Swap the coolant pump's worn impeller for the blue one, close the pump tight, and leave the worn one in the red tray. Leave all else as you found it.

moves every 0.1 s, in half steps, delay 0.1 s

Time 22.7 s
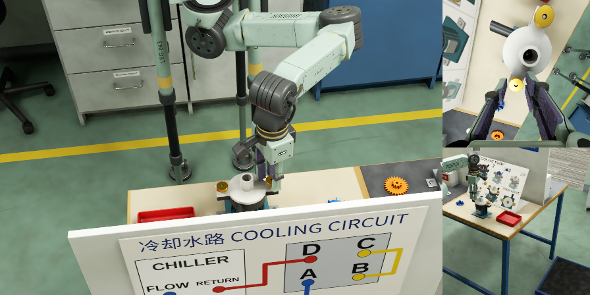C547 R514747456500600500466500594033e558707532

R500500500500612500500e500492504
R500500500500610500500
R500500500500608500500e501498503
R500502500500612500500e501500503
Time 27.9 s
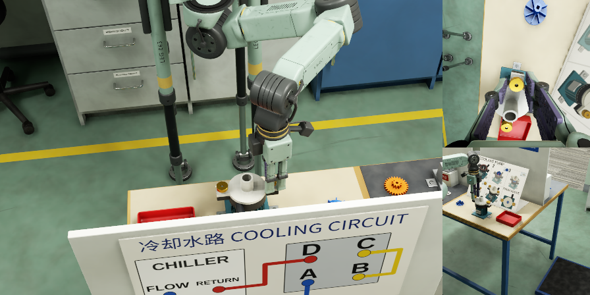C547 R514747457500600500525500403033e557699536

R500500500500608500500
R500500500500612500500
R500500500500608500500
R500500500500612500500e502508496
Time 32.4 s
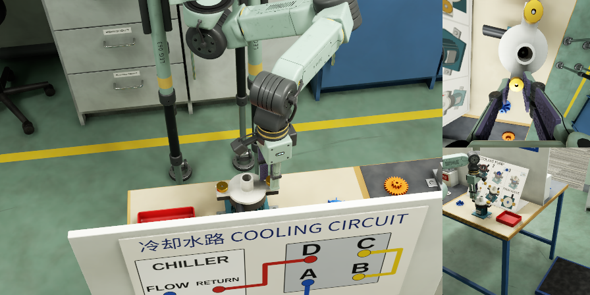C547 R514747456500600500462500592024e556698536

R498494499500388500500
R500494500500390500500e500500500
R500494500500390500500e502502501
R498494499500390500500e498496499
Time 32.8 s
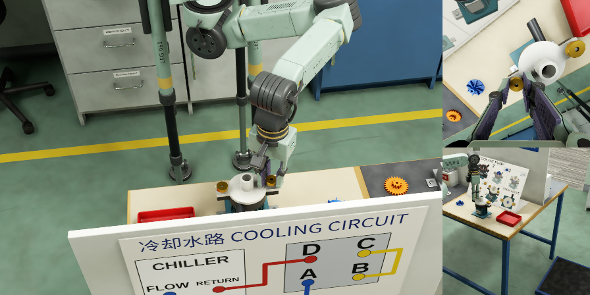C547 R515747456500600500407500538024e556698535

R498494499498390499500e500498500
R498494499498390499500
R498494499500388500500e500500500
R498494499500390500500e498498499
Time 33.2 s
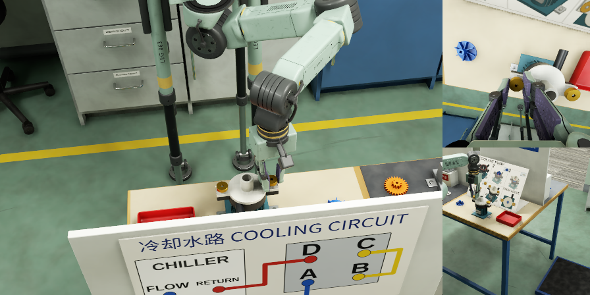C547 R514747457500600500408500461024e556698536

R499496497500390500500e499502497
R499496497498392499500e498496499
R498496499500392500500e501502498
R500500500500392500500e500502500
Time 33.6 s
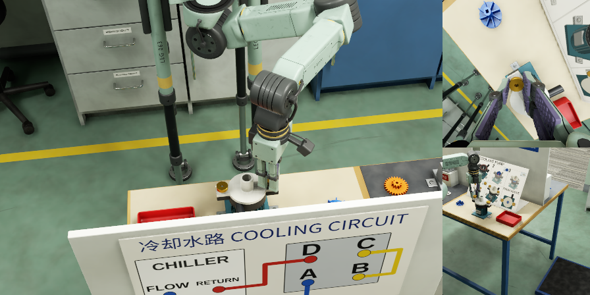C547 R514746456500600500464500407024e556698535

R500500500500390500500
R500500500500392500500e491474509
R500498500500398500500e497492501
R502494501500432500500e502506496
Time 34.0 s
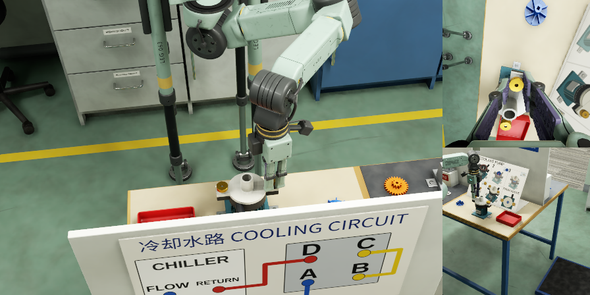C547 R514746456500600500539500408024e555695536

R500488500500474500500
R500488500
hold
hold
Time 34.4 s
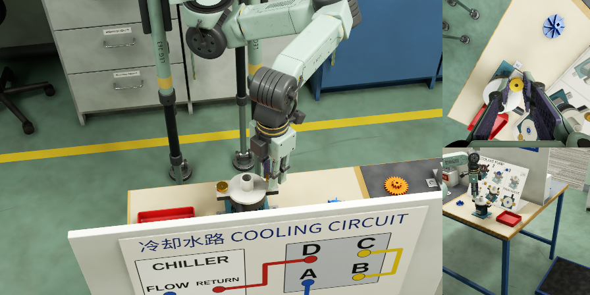C547 R514744456500600500565500424024e555696536

hold
R500490500
R501478498500504500500
R505468494500522500500
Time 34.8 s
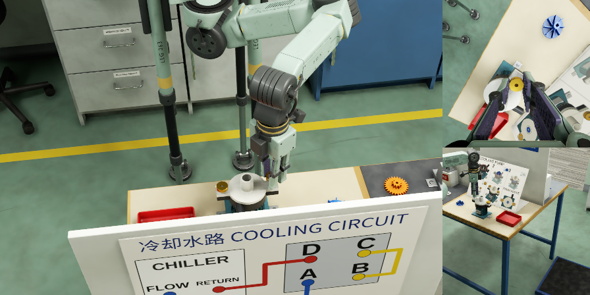C547 R514743456500600500565500424024e555695536

R513468486500546500500
R530486475500568500500
R543510466500584500500
R551528458500596500500
